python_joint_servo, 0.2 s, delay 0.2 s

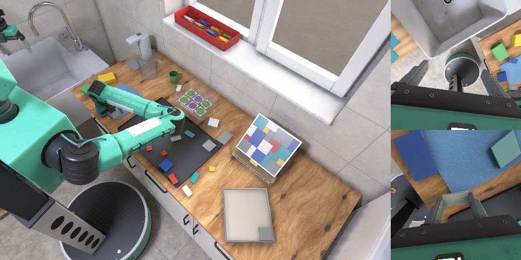R joints 67 14 -88 116 -121 99 36, 421 38 47, 17 -2 -99, 88 -45 16, 51. L joints 106 98 -80 124 -77 112 -115, 348 509 302, 0 0 -100, 59 -80 0, 110. Torso joints 694. Base. Camera -38 -731 1065, 48 29 -83, 52 -85 0
right.servo_j([1.172, 0.243, -1.541, 2.022, -2.114, 1.723, 0.626])
right.gripper.move(0.051)
left.servo_j([1.848, 1.707, -1.398, 2.156, -1.343, 1.962, -2.014])
left.gripper.move(0.110)
torso.move(0.694)
base.move(0.000, 0.000, 0.000)

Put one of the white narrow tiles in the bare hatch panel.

right.servo_j([1.198, 0.497, -1.485, 2.185, -2.045, 1.726, 0.577])
right.gripper.move(0.046)
left.servo_j([1.848, 1.708, -1.398, 2.156, -1.344, 1.962, -2.015])
